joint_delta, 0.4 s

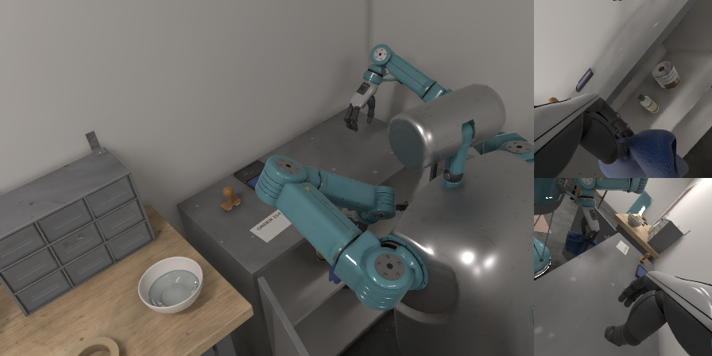R joints 102 33 -48 44 94 -103 -70, 656 -290 905, 0 0 -100, 9 100 0, 48, tips 15 15 124, 21 78 126, 4 79 125. L joints 125 4 -116 131 57 -84 126, 419 10 764, 0 8 -100, -100 9 1, 5, tips 1 -27 123, 21 -43 123, 4 -51 127. Torso joints 128. Camera -230 709 1735, 66 -44 -61, -63 -77 -12

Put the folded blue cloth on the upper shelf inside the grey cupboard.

R501499500498500500499501t500499501i500500500m500500500 L298443414384334333615495t520454480i497523485m501519489
